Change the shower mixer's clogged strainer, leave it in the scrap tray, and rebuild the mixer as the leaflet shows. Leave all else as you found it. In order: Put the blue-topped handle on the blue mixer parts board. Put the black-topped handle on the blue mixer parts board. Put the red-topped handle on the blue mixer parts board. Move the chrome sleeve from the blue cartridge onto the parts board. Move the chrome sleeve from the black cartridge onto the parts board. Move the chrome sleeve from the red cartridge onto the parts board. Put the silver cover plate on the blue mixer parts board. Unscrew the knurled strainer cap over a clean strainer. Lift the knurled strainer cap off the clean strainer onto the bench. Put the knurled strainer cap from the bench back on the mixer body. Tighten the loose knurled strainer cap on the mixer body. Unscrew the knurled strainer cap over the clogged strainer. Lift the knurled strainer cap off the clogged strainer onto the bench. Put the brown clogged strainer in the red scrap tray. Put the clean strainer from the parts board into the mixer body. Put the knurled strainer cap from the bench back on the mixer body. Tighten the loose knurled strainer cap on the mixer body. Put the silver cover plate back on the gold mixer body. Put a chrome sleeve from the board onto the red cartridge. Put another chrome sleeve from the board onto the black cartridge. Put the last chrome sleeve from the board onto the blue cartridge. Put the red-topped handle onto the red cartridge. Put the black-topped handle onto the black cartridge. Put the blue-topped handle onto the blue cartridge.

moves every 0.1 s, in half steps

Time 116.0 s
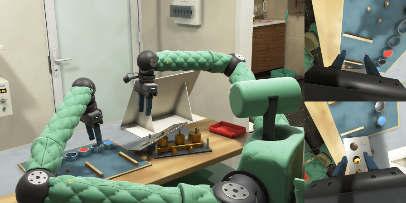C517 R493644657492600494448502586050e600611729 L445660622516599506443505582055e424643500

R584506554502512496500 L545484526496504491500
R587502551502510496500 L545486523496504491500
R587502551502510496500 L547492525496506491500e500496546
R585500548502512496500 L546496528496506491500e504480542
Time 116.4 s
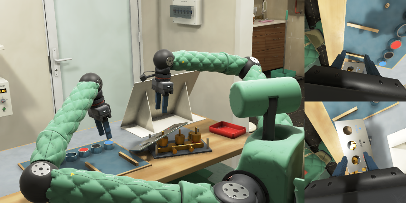C517 R511646668494600495455502589050e619616734 L454658628522598501446511583055e424641508

R585502548502512493500 L543498527496504491500e508470537
R582502545502510493500e574530508 L541498524496504491500
R580500545502510496500 L543496523496504491500
R577500542502512496500 L544496524496504491500
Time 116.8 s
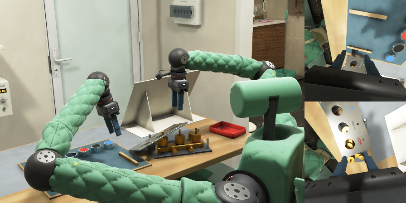C517 R529646679497600497463502593050e638622736 L463658634528596497450518585055e426636516

R577504542502512496500 L544496524496504491500
R574504541502510496500e570538499 L542496526496504491500
R570502539502508496500 L541496524497504492500e505500546
R568500539502510496500 L541496521497506492500
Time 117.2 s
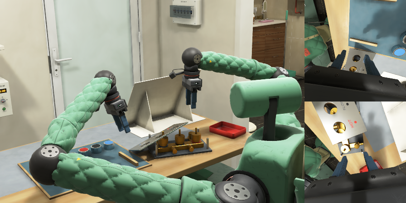C517 R544648688499600498470502595050e654630736 L472658639534594493453523585055e427636524

R562500535502508496500 L540496520497504492500
R558500533502508496500 L537500519496504491500
R554500531 L536502518497504492500
R549500528 L534504514497504492500
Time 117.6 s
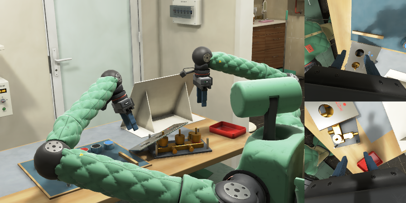C517 R557648696501600499475502597050e666638735 L480658644539592489458528586055e428636532

R544498524 L533510510495502494500
R537496519 L529516505496502495500
R532496516 L525520503498502494500
R525496513 L520518500498502494500
